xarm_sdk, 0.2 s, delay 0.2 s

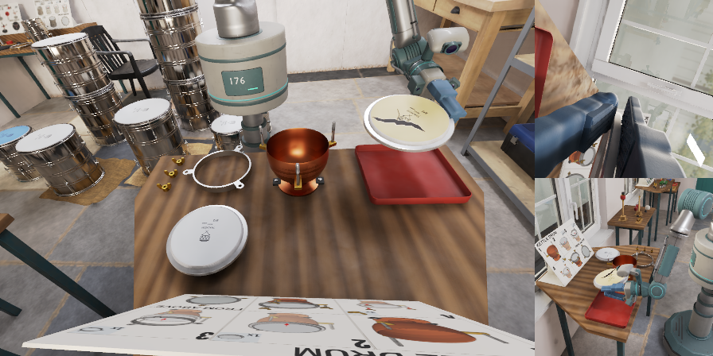R 592 488 178, 98 0 -20, 20 0 98, 8. Base. Camera 1077 107 476, -75 -5 -66, 2 99 -10
arm.set_servo_cartesian([592.2, 488.4, 178.5, 101.5, -0.3, 90.2])
arm.set_gripper_position(75)
base.move(0.0, 0.0, 0.0)

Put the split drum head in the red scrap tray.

arm.set_servo_cartesian([599.7, 517.9, 108.1, 113.9, -0.2, 85.1])
arm.set_gripper_position(0)
